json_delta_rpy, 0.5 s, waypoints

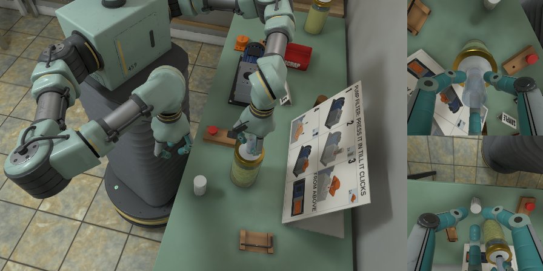R 394 -169 250, 0 0 -100, 0 100 0, 26, tips 0 -21 147, 18 10 147, -18 10 147. L 536 9 213, 0 0 -100, -96 -28 0, 32, tips 0 23 146, 21 -12 146, -22 -13 146. Base. Camera 726 -457 943, -35 45 -82, 77 64 2

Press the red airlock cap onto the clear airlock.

{"right": {"position": {"x": -1.1, "y": 0.2, "z": 0.6}, "index": {"index_x": -0.1, "index_y": 0.0, "index_z": 0.0}, "middle": {"middle_x": 0.5, "middle_y": 0.0, "middle_z": -0.5}}, "left": {"position": {"x": -15.1, "y": 5.0, "z": 53.0}, "rotation": {"roll": 0.0, "pitch": -0.1, "yaw": 0.0}, "grip": 0.33, "thumb": {"thumb_x": 0.0, "thumb_y": 8.1, "thumb_z": 1.0}, "index": {"index_x": 6.5, "index_y": -3.8, "index_z": 1.0}, "middle": {"middle_x": -5.3, "middle_y": -2.8, "middle_z": 1.0}}, "base": {"forward": 0.1, "left": 0.1, "turn_left": 0.0}}
